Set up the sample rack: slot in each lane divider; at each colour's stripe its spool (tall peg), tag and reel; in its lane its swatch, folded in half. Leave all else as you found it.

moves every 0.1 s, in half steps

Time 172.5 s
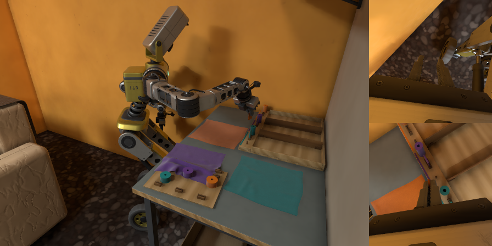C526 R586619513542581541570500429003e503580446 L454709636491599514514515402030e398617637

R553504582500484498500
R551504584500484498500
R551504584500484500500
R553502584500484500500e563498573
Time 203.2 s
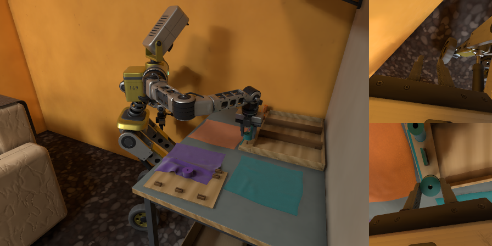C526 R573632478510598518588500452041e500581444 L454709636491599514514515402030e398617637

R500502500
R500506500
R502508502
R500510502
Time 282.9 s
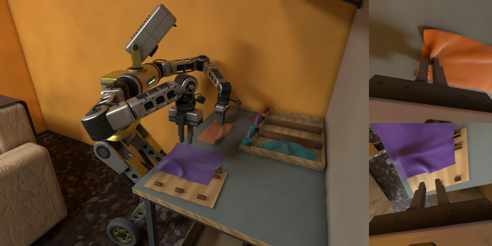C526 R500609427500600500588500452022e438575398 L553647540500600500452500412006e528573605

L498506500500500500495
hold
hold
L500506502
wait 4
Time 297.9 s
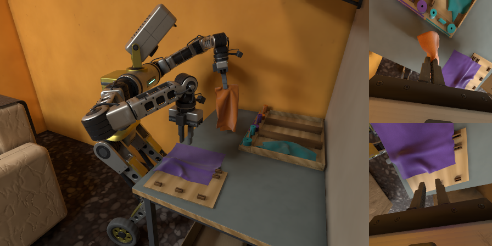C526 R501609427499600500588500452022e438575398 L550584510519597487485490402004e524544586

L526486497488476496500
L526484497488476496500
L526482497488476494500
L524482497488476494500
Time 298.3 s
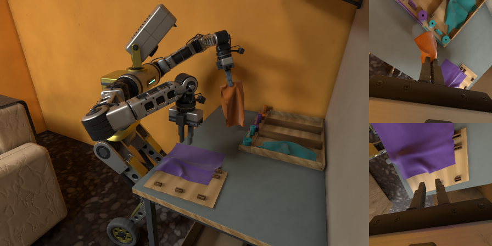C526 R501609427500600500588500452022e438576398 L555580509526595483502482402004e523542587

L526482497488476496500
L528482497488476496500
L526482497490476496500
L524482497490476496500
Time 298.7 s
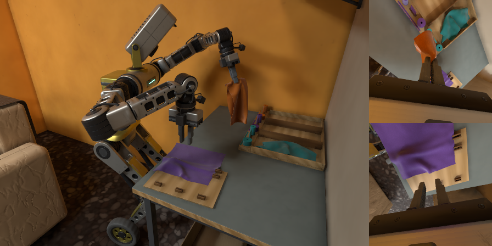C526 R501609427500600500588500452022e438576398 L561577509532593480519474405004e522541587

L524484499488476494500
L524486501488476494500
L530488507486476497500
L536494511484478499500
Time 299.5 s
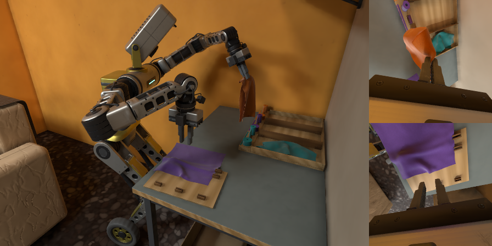C526 R501609427500600500588500452022e438576398 L575573512542587474548454425004e522542590

L540496512484476499500
L538496512482476499500
L537498514484478499500
L537498514484478499500
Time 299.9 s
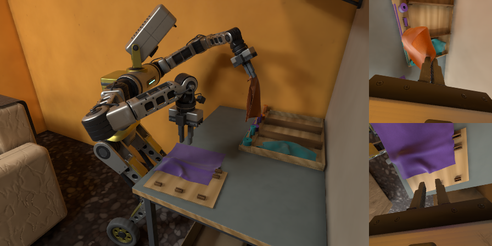C526 R501609427500600500588500452022e438576398 L583573515547583471559446440004e523544592

L539496514484478497500
L539492514484478497500
L539494514484476499500
L538496512484478499500e500500500
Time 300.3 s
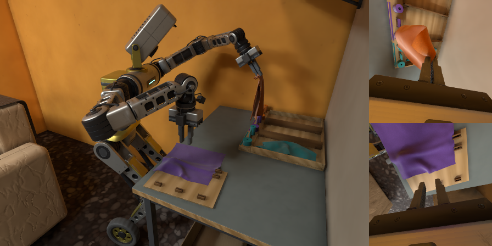C526 R501609427500600500588500452022e438576398 L592572518553579470568439458004e524546592

L524498507490486500500
hold
hold
hold
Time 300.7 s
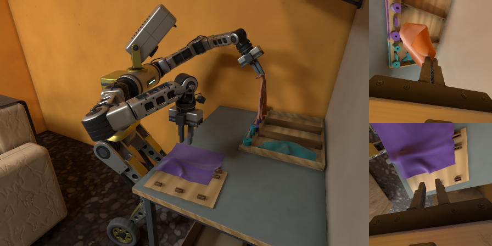C526 R501609427499600500588500452022e438576398 L594571519554578470569438463004e523545592

hold
hold
hold
hold
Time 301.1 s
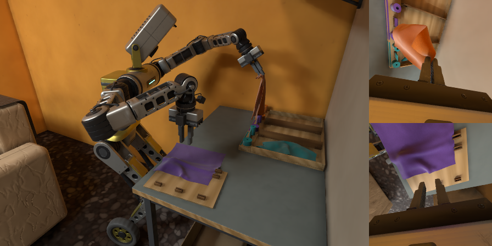C526 R501609427499600500588500452022e438576398 L594571519554578470569438463004e523545592

hold
hold
hold
hold
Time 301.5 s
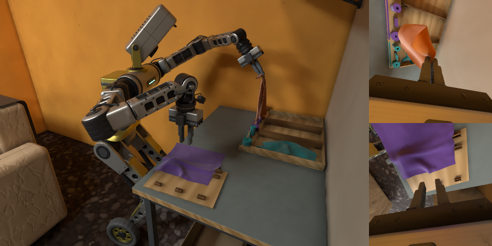C526 R501609427499600500588500452022e438576398 L594571519554578470569438463004e523545592

hold
hold
hold
hold
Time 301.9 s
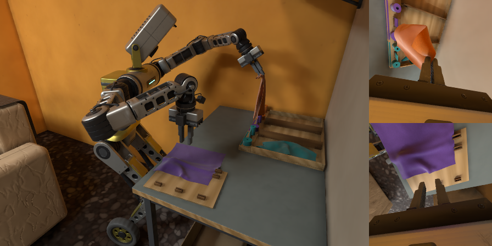C526 R501609427500600500588500452022e438576398 L594571519554578470569438463004e523545592

hold
hold
hold
hold
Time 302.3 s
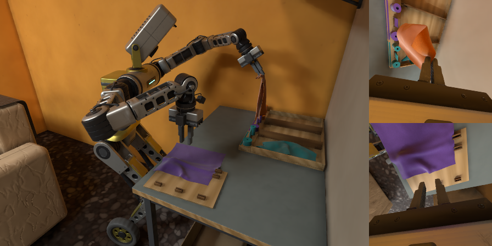C526 R501609427499600500588500452022e438576398 L594571519554578470569438463004e523545592

hold
hold
hold
hold
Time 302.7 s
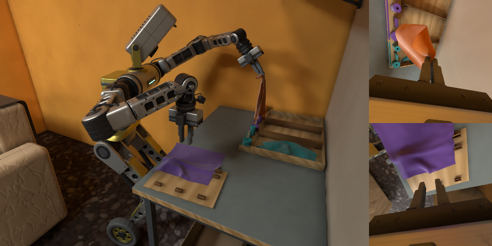C526 R501609427499600500588500452022e438576398 L594571519554578470569438463004e523545592

hold
hold
hold
L500500502
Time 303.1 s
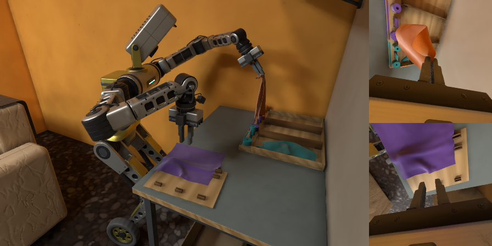C526 R501609427499600500588500452022e438576398 L594571519554578470569438463004e523545592

hold
R498500500 L500500504 B500500498
R496500498 B500500496
L500500504 B500500495
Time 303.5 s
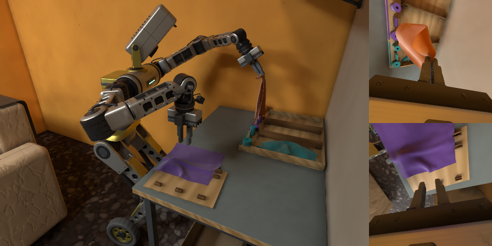C526 R499609426500600500587500451022e437576398 L594572518554578470569438462004e524545592

R496500498500502500500 L500500506500498500500 B500500495
R496500498 L502500510 B500500494
R496500498 L502498512500498500500 B500500492
R496500498 L501500514500498500500 B500500491
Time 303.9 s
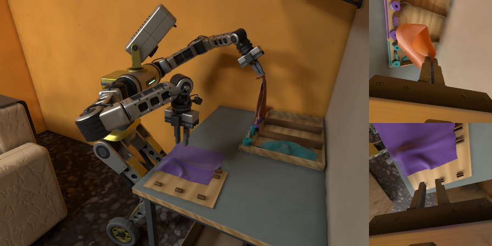C526 R496609424500600500586500449022e434576398 L594571517554578469568438462004e525545592

R496500498 L501500514500496500500 B500500490
R496500498500502500500 L501500518 B500500489
R496500498 L501500522500496500500 B500500488
R496500498 L501500524500496500500 B500500487
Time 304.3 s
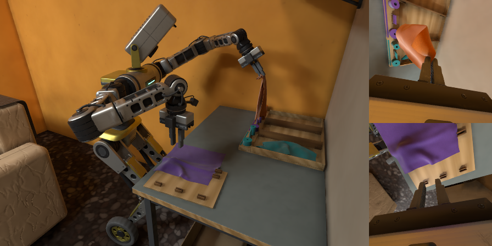C526 R492609422500600500584500445022e428576398 L594572516554578469568438461004e526546592

R496500498 L501500526500496500500 B500500486
L503498528500494500500 B500500485
R498500498500502500500 L503500530500494500500 B500500485
R496500498 L503500532500494500500 B500500484
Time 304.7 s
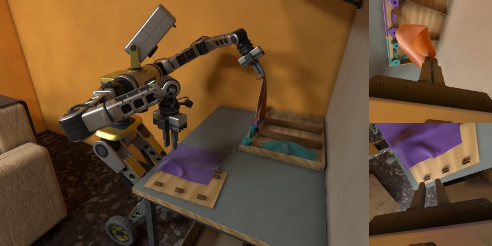C526 R486609419500600500581500441022e422576398 L593571515554578469568438461004e528546592

R496500498 L503500534500494500500 B500500482
R496500498 L503500534500494500500 B500500481
R496500498 L505500536500494500500e493496526 B500500481
L504500540500492500500 B500500480
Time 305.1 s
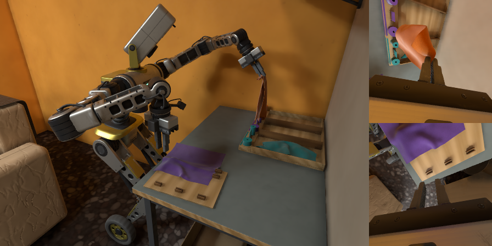C526 R479609415500600500577500436022e414576399 L594571513553578468567438460004e531546592

R498500498500502500500 L502500542500492500500 B500500479
R498500498 L502502542500492500500 B500500479
R498500500 L506500544500492500500 B500500479
R498500500 L506500546500492500500 B500500478
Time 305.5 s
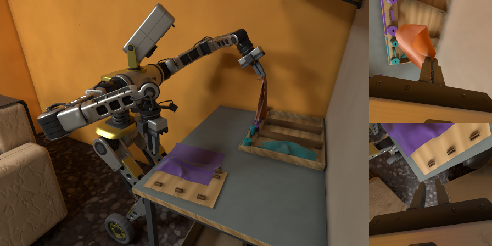C526 R471609412500600500572500431022e405576401 L593571512553578468567438460004e533547593

R498500500 L504500546500492500500 B500500477
R496500498 L504500548500492500500 B500500476
L504498550500492500500 B500500476
L504498550500490500500e489502534 B500500476
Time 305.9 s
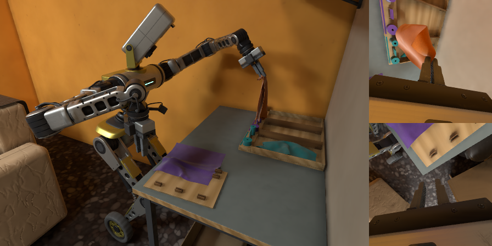C526 R462609410500600500567500426022e395576403 L593571511553578467567437459004e536549593

L504500550500490502500e487502533 B500500476
R498500500 L506500552500490502500 B500500475
R498498500500502500500 L506502554502490500500 B500500475
L506500554502490500500 B500500475
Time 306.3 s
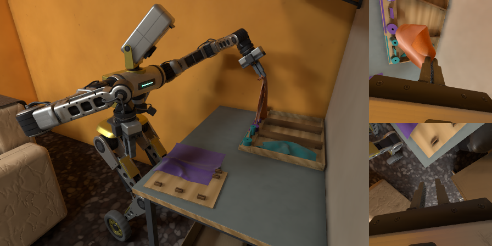C526 R453609408500600500561500421022e386576406 L593571511553578468567438459004e538550592

L506500554500490500500 B500500475
L506500554500490500500 B500500475
L506500554500490500500 B500500475
L506500554500490500500 B500500474
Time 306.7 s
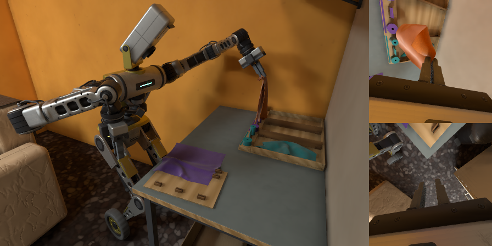C526 R444609406500600500554500416022e377576410 L593571510553578467567438459004e541553592

L506500554500490500500 B500500474
L506500554500490500500 B500500475
L506500554500490500500e487510535 B500500476
L506500554500490500500 B500500476
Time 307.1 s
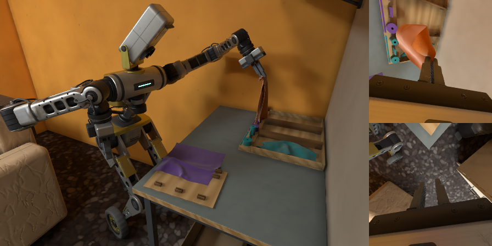C526 R435609406500600500548500412022e368576415 L593571510553578467567438459004e544557591

L506500554500490500500 B500500475
L506500554500490500500 B500500476
L506500552500490500500 B500500476
R502500500 L506500552502490500500 B500500477
